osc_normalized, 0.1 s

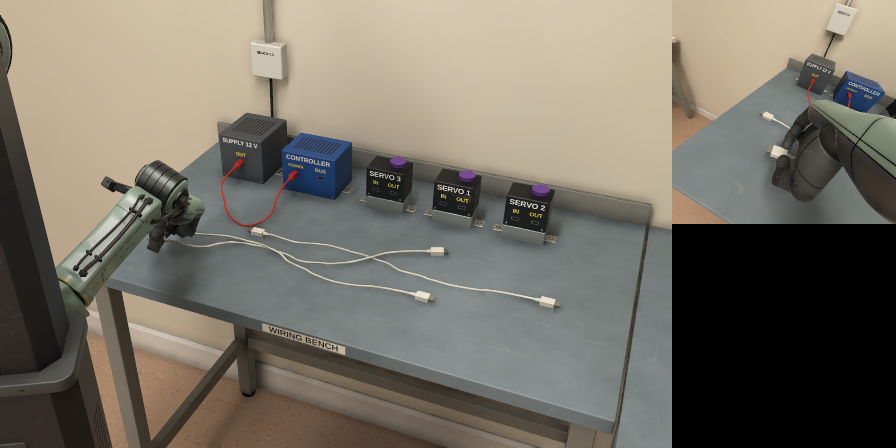R 459 -158 35, 15 31 -94, 90 -44 0, 3, tips 22 39 129, 25 70 131, 8 54 76, -13 51 68. Base. Camera -804 -337 861, 84 -11 -54, -13 -99 0

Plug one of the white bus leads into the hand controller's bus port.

[-0.007, -0.101, 0.018, 0.002, -0.002, -0.111, 1.00, 0.000, 0.000, 0.000, 0.000, 0.000, 0.000, 0.000, 0.000, 0.000, 0.000, 0.000, 0.000, 0.000, 0.000, 0.000]
